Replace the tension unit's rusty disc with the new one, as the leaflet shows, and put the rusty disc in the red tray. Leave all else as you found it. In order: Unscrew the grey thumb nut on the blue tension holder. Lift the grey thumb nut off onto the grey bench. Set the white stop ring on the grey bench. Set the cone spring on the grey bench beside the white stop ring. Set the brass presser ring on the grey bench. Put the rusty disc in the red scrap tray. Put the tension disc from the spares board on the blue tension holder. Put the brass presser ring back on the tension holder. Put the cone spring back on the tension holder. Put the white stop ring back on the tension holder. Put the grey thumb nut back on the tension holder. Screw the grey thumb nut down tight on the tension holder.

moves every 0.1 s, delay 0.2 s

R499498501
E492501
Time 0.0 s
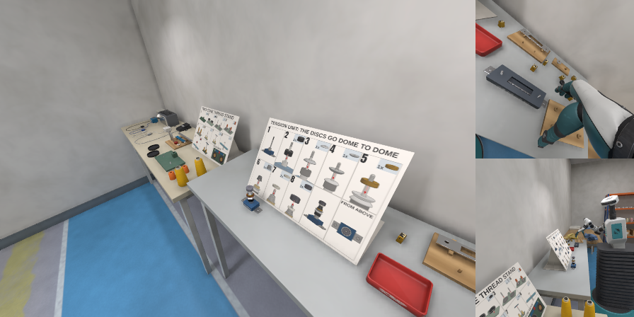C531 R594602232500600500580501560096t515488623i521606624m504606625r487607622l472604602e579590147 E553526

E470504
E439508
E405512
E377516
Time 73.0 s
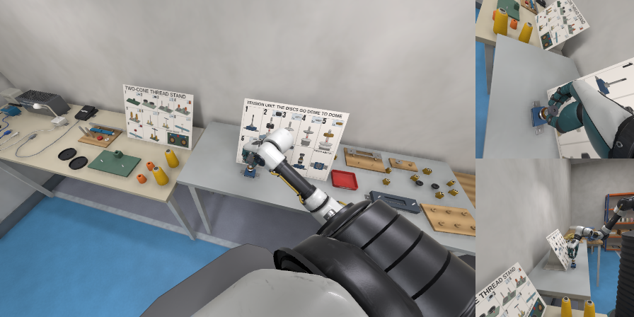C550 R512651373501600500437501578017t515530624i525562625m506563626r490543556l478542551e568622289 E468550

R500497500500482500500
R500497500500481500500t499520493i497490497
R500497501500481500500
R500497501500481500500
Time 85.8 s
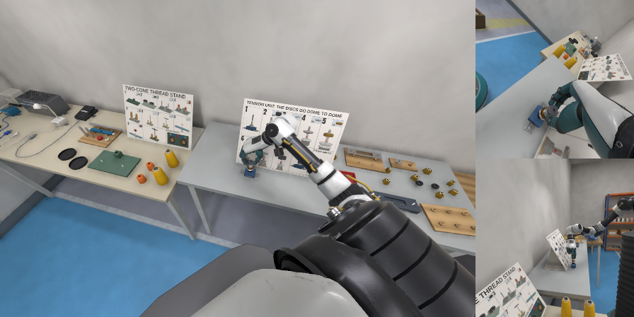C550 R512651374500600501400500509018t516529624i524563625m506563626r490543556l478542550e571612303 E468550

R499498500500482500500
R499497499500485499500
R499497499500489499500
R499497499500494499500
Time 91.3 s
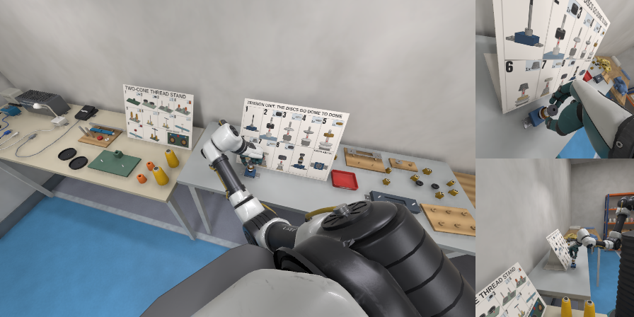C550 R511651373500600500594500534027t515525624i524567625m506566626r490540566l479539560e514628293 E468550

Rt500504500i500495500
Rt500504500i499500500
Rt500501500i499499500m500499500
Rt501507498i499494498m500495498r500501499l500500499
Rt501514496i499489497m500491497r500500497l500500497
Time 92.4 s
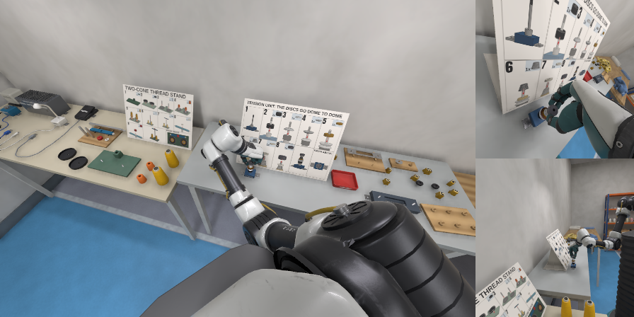C550 R511651373500600500594500534017t515530624i524563625m506563625r490540561l479539556e514628293 E468550

Rt502519494i498489496m500491496l500500498
R500498498500497500500r500501498l500501498
R500498498500493500500t502516495i498490497m500491497
R500498498500487500500t502518494i498489496l500501499
R499498499500484500500i498489497r499501499l500501499
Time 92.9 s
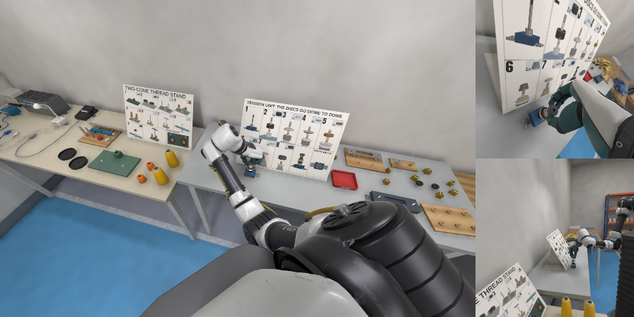C550 R511651373500600500593500536017t515531624i524563625m506563625r491540558l479540553e514628293 E468550

R499498499500482500500t500512497i499492498m500494498
R499498498500482500500r499501499l500501499
R499498498500481500500r500501499
R499499498500481500500t500513496i498491497m500493497r500502499
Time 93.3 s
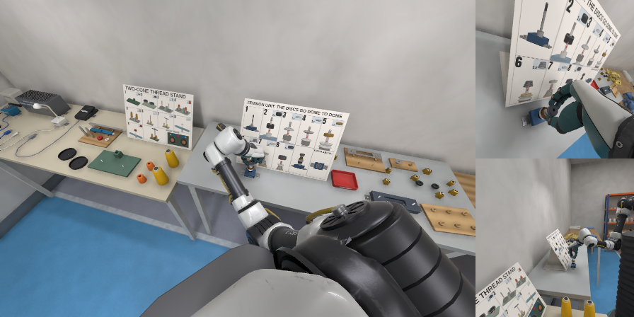C550 R511651373500600500585500553017t516531624i524563625m506563625r490541557l479541551e516630289 E468550

R499499499500481500500t500515495i498490497m500492497
R499498499500482500500t500517494i498489496m500491496
R499498498500482500500t500518494i498488496
R499499498500482500500t500512496i499492497m500494497
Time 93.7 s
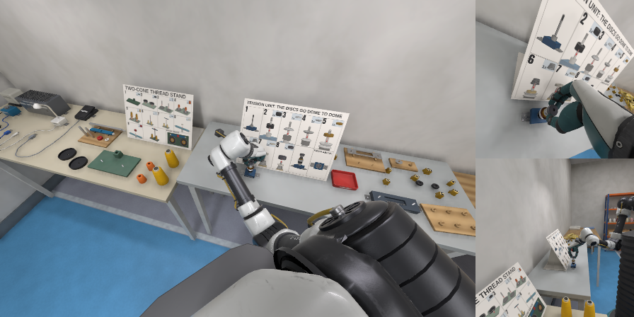C550 R511651373500600500568500573017t516531624i524563625m506563625r490543556l478542551e521632285 E468550

R500499499500481501500t500514496i498491497m500493497
R500499499500482501500t500516495i498490497m500491497
R500498499500482500500t500514495i498491497m500492497
R499498499500482500500t500513496m500493497
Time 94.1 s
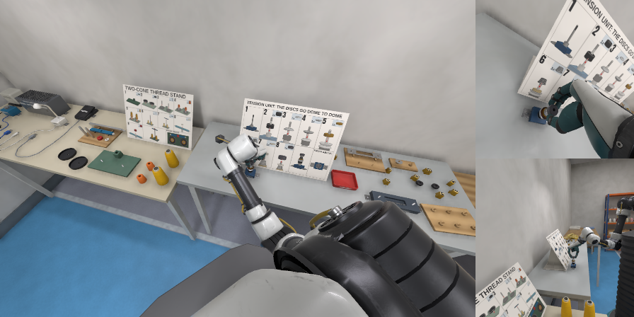C550 R511651373500600499547500588017t515531624i524563625m506563625r490543556l478542551e527633282 E468550

R499498499500481500500t500512497i499492498
R500498499500481500500t500514496i499491497
R500498498500482500500t500512497i499492498m500494498
R500498498500482500500t501514496
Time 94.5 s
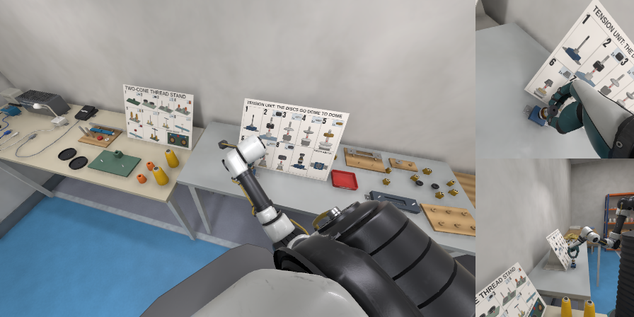C550 R511651373500600499524501597017t515530624i524562625m506563625r490543556l478542551e535634282 E468550

R499498499500482500500t501516495i498491497m500492497
R500498499500482500500t501517494i498489496m500491496
R500498499500482501500t501518494
R500498499500482501500t500512497i498492498m500494498
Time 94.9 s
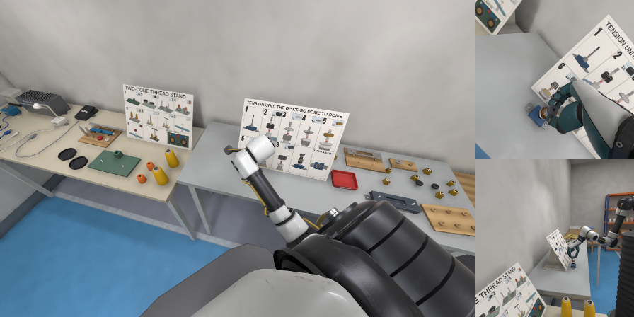C550 R512651373501600499498501600017t515531624i524562625m506563625r490543556l478542551e544632282 E468550

R499498499500482500500t500514495m500493497
R499498499500481500500t501516495i498490497m500492497
R500499499500481500500t501518494i498489496m500491496
R500499499500482500500t501515495i498491497m500492497
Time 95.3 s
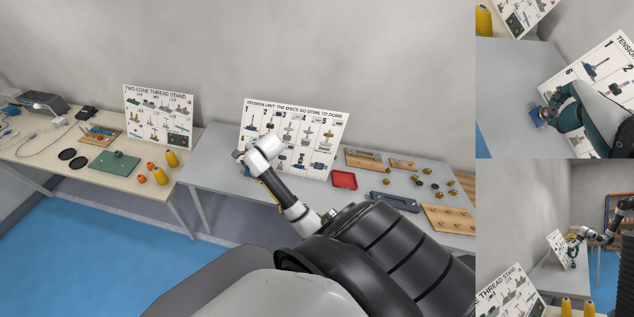C550 R512651373501600500474501596017t515530624i524563626m506563625r490543556l478542551e554629284 E468550

R500498499500482500500t500513496m500493497
R500498499500482500500t501515495m500492497
R500498499500482500500t501517494i499489496
R500498499500482500500t501518494m500491496
